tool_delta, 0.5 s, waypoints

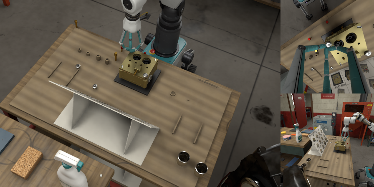R 28 1124 1009, 0 100 0, 7 0 -100, 5, tips 0 -12 198, 0 10 195, -5 -1 195. Base. Camera 1250, 5 83 56, 100 -7 0

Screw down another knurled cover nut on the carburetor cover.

R500501499500500501502t500502501i507495503m497506503 B499500500
